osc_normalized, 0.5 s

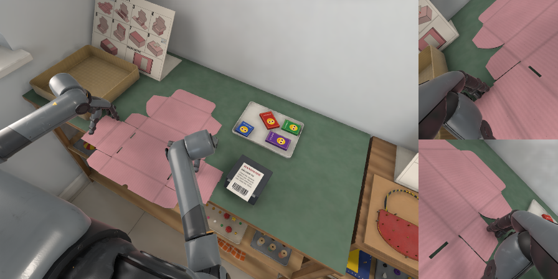R 530 -108 21, -9 -1 -100, 99 11 -9, 96, tips 17 -13 122, 29 105 124, 6 107 124, -18 107 121. L 496 287 31, -24 2 -97, -97 10 24, 96, tips 17 13 122, 29 -106 123, 6 -106 125, -18 -107 121. Base. Camera 90 -268 773, 56 18 -81, 39 -92 7

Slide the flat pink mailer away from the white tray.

[-0.032, 0.005, 0.010, 0.003, -0.004, -0.007, -1.00, 0.000, 0.000, 0.000, 0.000, 0.000, 0.000, 0.000, 0.000, 0.000, 0.000, -0.006, 0.000, -0.034, 0.004, 0.009, 0.000, 0.000, 0.000, -1.00, 0.000, 0.000, 0.000, 0.000, 0.000, 0.000, 0.000, 0.000, 0.000, 0.000, 0.000, 0.000, 0.000, 0.000, 0.000]
